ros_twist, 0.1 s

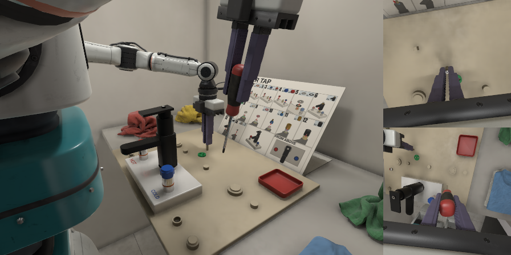R 395 -111 303, 0 21 -98, 0 -98 -21, 29. L 533 169 53, 0 0 -100, 0 -100 0, 8. Base. Camera 117 -397 382, 49 79 -36, 85 -53 -2

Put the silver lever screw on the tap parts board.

right_twist: {linear: {x: 0.000, y: 0.000, z: 0.000}, angular: {x: 0.00, y: 0.00, z: 0.00}}
right_gripper: {position: 0.000}
left_twist: {linear: {x: -0.001, y: -0.001, z: 0.006}, angular: {x: 0.00, y: 0.00, z: 0.00}}
left_gripper: {position: 0.023}
cmd_vel: {linear: {x: 0.000, y: 0.000}, angular: {z: 0.00}}
